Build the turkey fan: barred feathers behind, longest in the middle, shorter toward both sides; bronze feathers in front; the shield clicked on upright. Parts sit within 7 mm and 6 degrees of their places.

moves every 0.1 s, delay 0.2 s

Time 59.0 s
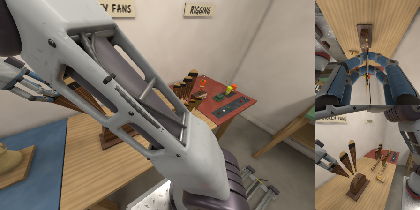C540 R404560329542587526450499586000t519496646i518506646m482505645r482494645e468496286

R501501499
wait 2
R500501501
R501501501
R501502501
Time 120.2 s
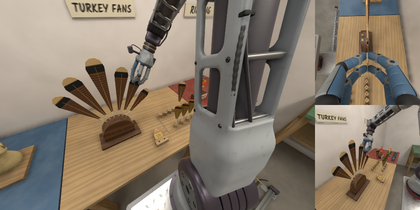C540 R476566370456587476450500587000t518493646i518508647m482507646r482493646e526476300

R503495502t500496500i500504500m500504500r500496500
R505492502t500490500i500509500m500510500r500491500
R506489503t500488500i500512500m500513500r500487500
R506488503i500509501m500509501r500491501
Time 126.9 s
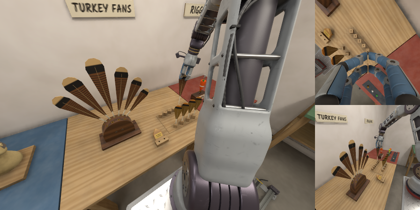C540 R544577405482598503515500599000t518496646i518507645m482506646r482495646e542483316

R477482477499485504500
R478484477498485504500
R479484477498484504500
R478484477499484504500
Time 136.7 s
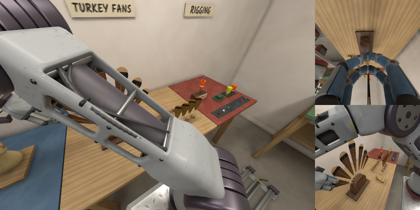C540 R399586326549582529450499586000t518496646i518507645m482506646r482495646e457507285

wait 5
R501501501t500514493i500478488m500478488r500522488
R500500501t500500501i500499500m500499500r500501500
Rt500499500i500501500m500501500r500499500
hold
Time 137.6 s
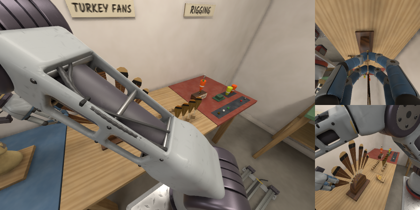C540 R399585326549582529450499586000t518495646i518507645m482506646r482495646e457507285

R500500499t500500499i500500499m500500499r500500499
R498498499t500499499
R496495498t500495500i500504500m500504500r500496500
R494492497t500489500i500510500m500509500r500490500
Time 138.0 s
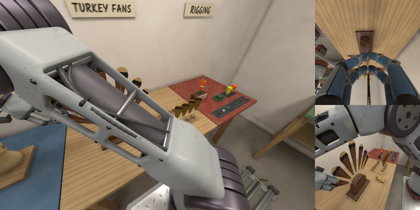C540 R399585326549582529450499586000t518493646i518509646m482508646r482492646e457507285

R493489496t500487500i500513500m500512500r500487500
R493489497t500492501i500508501m500509501r500491501
R495492498i500503501
hold
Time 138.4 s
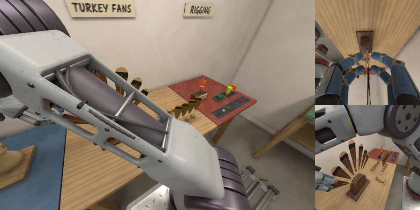C540 R397581325549582529450499586021t518482646i518519646m482517646r482483646e456508285

hold
hold
R497496498
R494491495
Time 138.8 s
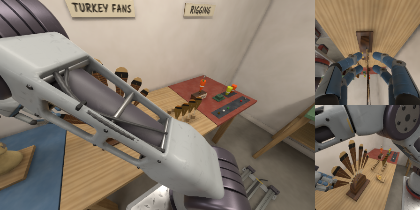C540 R396580324549582529450499586024t518480647i518520646m482520647r482480647e455509285

R494485491499500501500
R497481488498500503500
R510482484496500508500
R524486480494500511500t500499500i500501500r500499500
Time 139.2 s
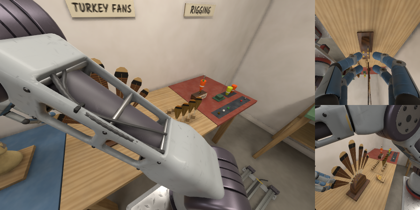C540 R394576321548583529450499586023t518480647i518520647m482520647r482480647e455509284

R531485479492500512500t500495500i500504500m500504500r500496500
R531486480492500513500t500492500i500508500m500508500r500492500
R532486480492500513500t500490500i500510500m500511500r500490500
R531487480492500512500t500489500i500512500m500512500r500488500
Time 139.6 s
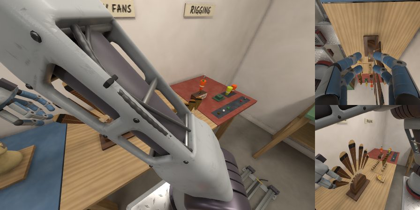C540 R403569313534592521449499586028t518478647i518522647m482522647r482478647e469494280

R526489483493500511500t500489500i500512500m500512500r500488500
R522490486494500509500t500490500i500511500m500511500r500489500
R516493489495500506500
R511495492497501504500
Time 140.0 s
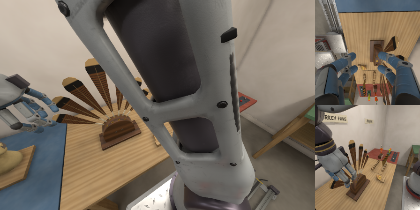C540 R415564305517598511449499586055t518464647i518535647m482535647r482465647e491480277

R506497496498501503500
R502499499499500501500
hold
hold
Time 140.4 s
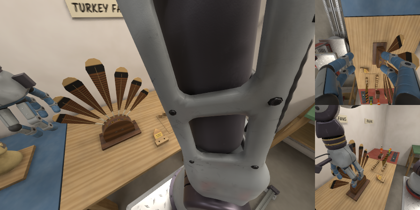C540 R419563302511599507450499587065t518460647i518540647m482541647r482460647e500477275

hold
R501500501
B500501500
R501500501
R501500501 B500502500
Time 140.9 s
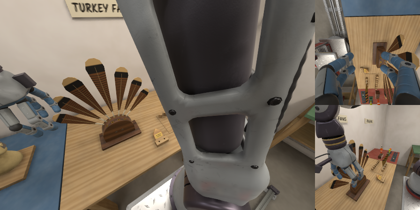C540 R419563302512599507450500587065t518460647i518540647m482541647r482459647e500477275

R503500501 B500503500
R503500501 B500504500
R503500502 B500504500
R503500502 B500504500
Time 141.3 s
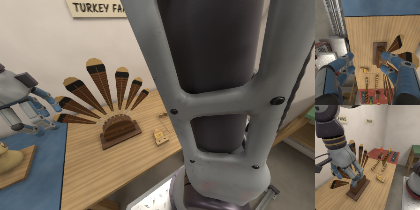C540 R420563302512599507450500587065t518460647i518540647m482541647r482459647e501476275

R504500502 B500504500
R504500502 B500504500
R505500503 B500505500
R505500503 B500506500
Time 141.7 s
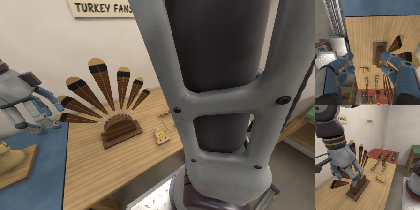C540 R421563303512599507450500587065t518460647i518540647m482541647r482459647e502476275

R505500503 B500507500
R506500504 B500507500
R507500504 B500507500
R507500504 B500508500
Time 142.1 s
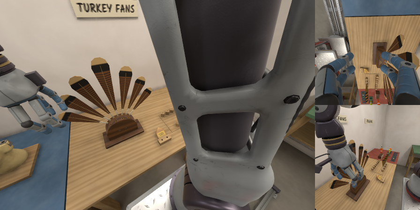C540 R423563304512599507450500587065t518460647i518540647m482541647r482459647e504476275

R507500504 B500508500
R507500504 B500509500
R508500505 B500509500
R508500505 B500509500
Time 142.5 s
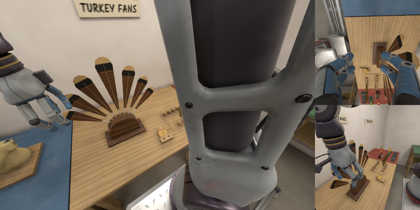C540 R426563306512599507450500587065t518460647i518540647m482541647r482459647e506475275

R509500505 B500510500
R509500505 B500510500
R509500506 B500511500
R510499506 B500511500
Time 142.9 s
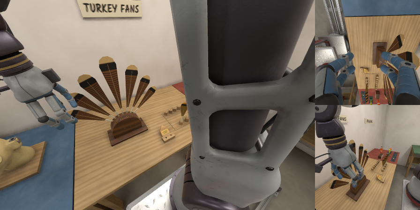C540 R430563308511599507450500587065t518460647i518540647m482541647r482459647e509474275

R510500505 B500512500
R511500506 B500512500
R511500507 B501512500
R511500507 B501513500
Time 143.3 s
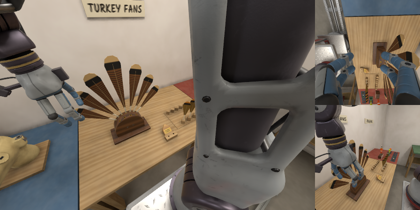C540 R434563311511599507450500587065t518460647i518540647m482541647r482459647e512473275

R511500507 B500513500
R512500506 B499513500
R512500507 B500513500
R512499506 B501514500
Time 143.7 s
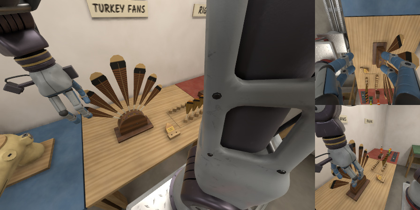C540 R439563314511599507450500587065t518460647i518540647m482541647r482459647e516473275

R512501508 B500515500
R513500507 B500515500
R513500508 B500515500
R513500507 B500515500
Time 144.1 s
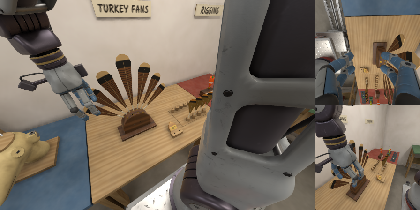C540 R445563317511599507450500586065t518460647i518540647m482541647r482459647e519472274

R513500507 B500516500
R513500509 B500516500
R514499508 B500516500
R514501509 B500516500
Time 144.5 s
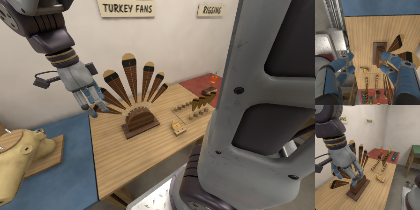C540 R450563320511599507450500587065t518460647i518540647m482541647r482459647e523472274

R515500508 B500516500
R515500509 B500516500
R515499508 B500517500
R515500508 B500517501
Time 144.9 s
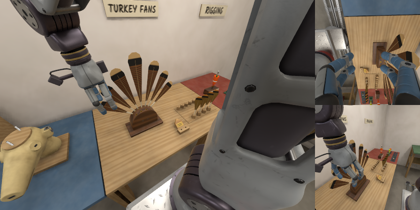C540 R456563324511599507450500587065t518460647i518540647m482541647r482459647e526471272

R515500508 B500517501
R515500509 B500517500
R515500509 B500518499
R515500509 B500518500
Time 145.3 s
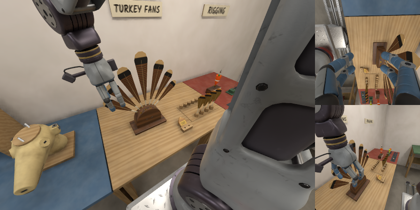C540 R463563327511599507450500587065t518460647i518540647m482541647r482459647e529471271

R515500509 B501518500
R515500509 B501518500
R516500509 B500518500
R516499508 B499518500
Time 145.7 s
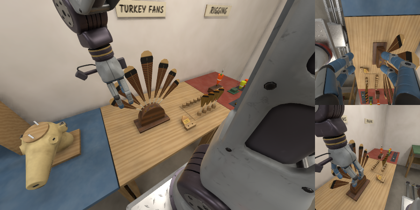C540 R469563331511599507450500587065t518460647i518540647m482541647r482459647e532471270

R515500510 B500518500
R516500509 B501518500
R516501510 B500518500
R516499509 B500518500
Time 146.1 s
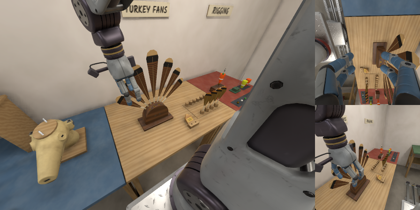C540 R476563335511599507450500587065t518460647i518540647m482541647r482459647e534471268

R515500509 B500518500
R516500509 B500518500
R516500509 B500518500
R515501510 B500518500
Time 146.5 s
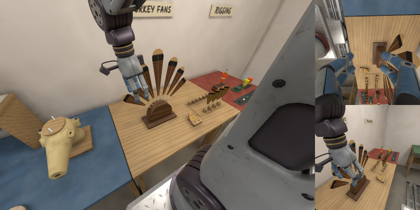C540 R483562339511599507450500587065t518460647i518540647m482541647r482459647e535471267

R515499508 B500518500
R515500509 B500518500
R516499509 B500518500
R515500509 B500518500
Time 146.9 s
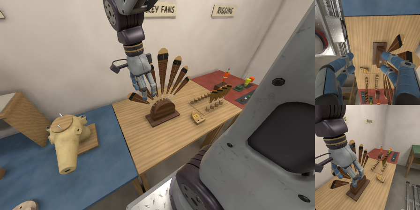C540 R490563343511599507450500587065t518460647i518540647m482541647r482459647e536471266

R515500509 B500517501
R515500509 B500517501
R515500509 B500517500
R515500508 B501518499
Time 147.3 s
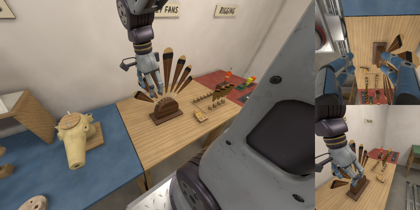C540 R496563347511599507450500587065t518460647i518540647m482541647r482459647e536471266

R515500509 B501517500
R515500508 B500517500
R515500508 B500516500
R514501509 B500516500
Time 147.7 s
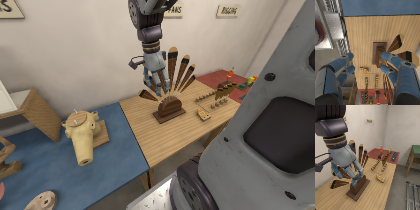C540 R503562351511599507450500587065t518460647i518540647m482541647r482459647e536471266

R514500509 B500516500
R514499508 B500516500
R513500508 B500516500
R513500507 B500516500
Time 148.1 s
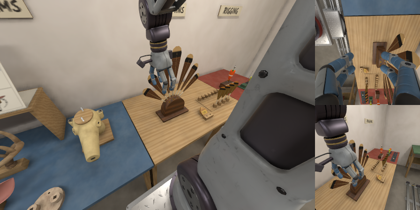C540 R509563354511599507450500587065t518460647i518540647m482541647r482459647e536471266

R513500507 B500516500
R513500507 B500515500
R513501508 B500514500
R513500507 B500514500
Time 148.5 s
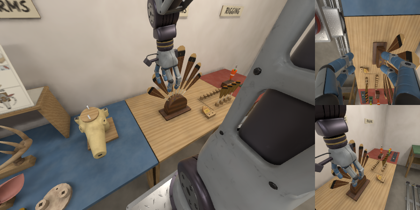C540 R515562357511599507450500587065t518460647i518540647m482541647r482459647e535471267

R512500507 B500514500
R512500507 B500514500
R512500507 B500514500
R511500507 B500513500
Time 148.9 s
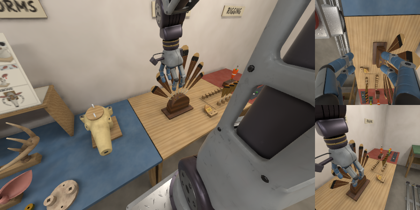C540 R520563360511599507450500587065t518460647i518540647m482541647r482459647e535471269

R511500507 B500512500
R511500506 B500512500
R510500505 B501512500
R509500506 B501512500
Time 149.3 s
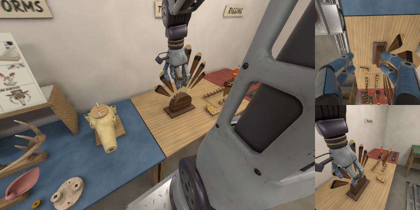C540 R525563363511599507450500587065t518460647i518540647m482541647r482459647e535471271

R510500506 B500511500
R510499505 B499511500
R509500506 B500510500
R509500505 B501510500
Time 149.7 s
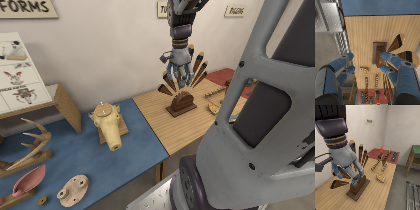C540 R529563366511599507450500587065t518460647i518540647m482541647r482459647e534471272

R508501505 B500510501
R508499503 B500509501
R507500504 B500509500
R507501505 B500508499
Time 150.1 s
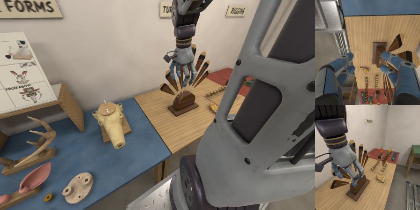C540 R533562368511599507450500587065t518460647i518540647m482541647r482459647e535471274

R507500504 B500508500
R506501504 B500507500
R506499502 B500507500
R506500504 B500506500
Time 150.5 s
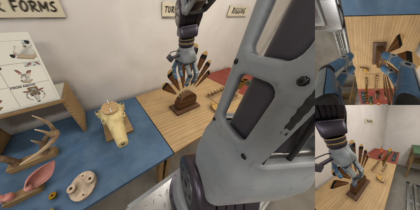C540 R536563370511599507450500587065t518460647i518540647m482541647r482459647e534471276

R505499503 B500506500
R504500503 B500506500
R504500502 B500505500
R504500502 B500504500
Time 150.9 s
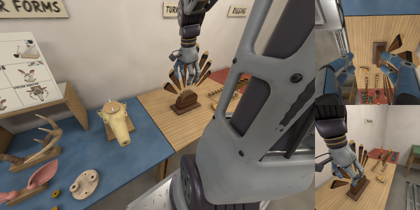C540 R538563371512599507450500587065t518460647i518540647m482541647r482459647e535471277

R504500502 B500504500
R503500502 B500504500
R502501502 B500503500
R502500501 B500502500
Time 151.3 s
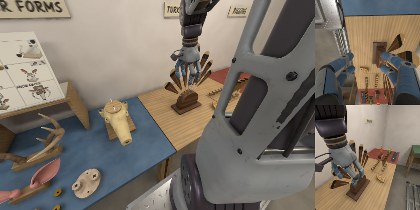C540 R540562372512599507450500587065t518460647i518540647m482541647r482459647e535471277

R502500501 B500502500
hold
hold
R501500500
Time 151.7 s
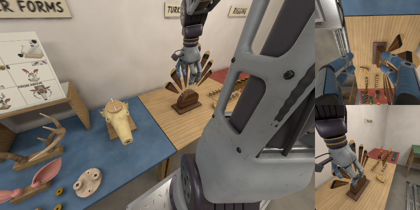C540 R541563372512599507450500587065t518460647i518540647m482541647r482459647e535471278

hold
hold
R505501501501501502500t500501500i500499500m500499500r500501500
R510502503502503503500t500503500i500496500m500496500r500504500
R516504504504505505500t500507499i500490499m500490499r500510499
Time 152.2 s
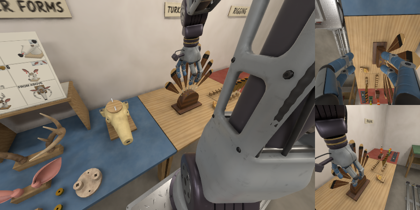C540 R541563372511599507450499587065t518460647i518540647m482541647r482459647e535471278

R520506504505507507500t500501500i500499500m500499500r500501500
R526507504506509509500t500503499i500496499m500496499r500504499
R530509506507510510500t500499500i500503500m500502500r500497500
R532509507508511511500
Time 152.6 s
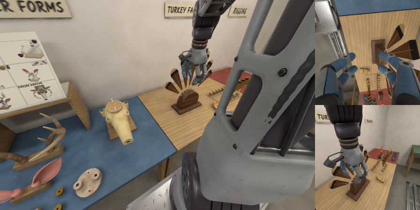C540 R548565374503599512458490590055t518464647i518535646m482536647r482465647e536471278

R531510508508511511500r500498500
R532509507508511511500t500499500
R534509506508510511500
R535508507508510510500
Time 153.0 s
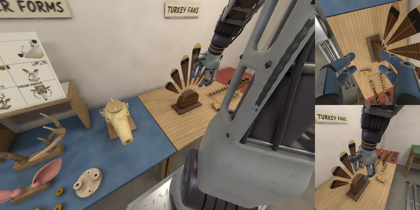C540 R561569378490597524476474594057t518464647i518537646m482536647r482463647e539471279

R534508509508511510500
R532508508508511511500
R532510508508511511500
R531510508508511511500
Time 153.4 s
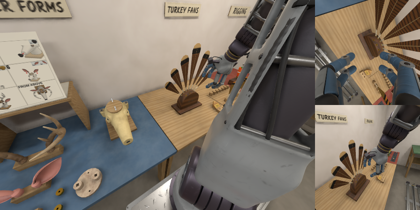C540 R576572382479590537496461592058t518463646i518537646m482536647r482463646e545473284

R530510508508511511500
R528509507508511511500
R527510507508511510500
R526511507508511510500
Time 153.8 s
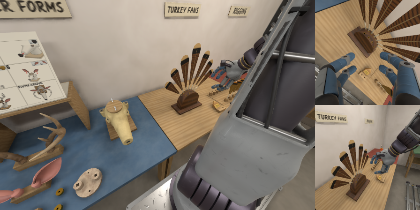C540 R589576385472581551518452586058t518463646i518537646m482537647r482463646e554475290

R525512508508511511500
R525511508508511511500
R525510508508511511500
R524510508508510511500
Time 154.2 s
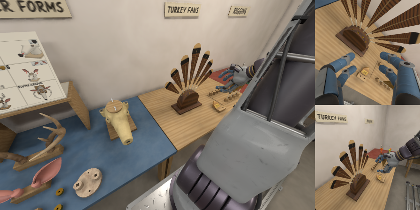C540 R600580389469570565539447575058t518463646i518537646m482537647r482463646e563479295

R524511508508510511500
R523512508508511511500
R523512508508511511500
R523512508508511511500
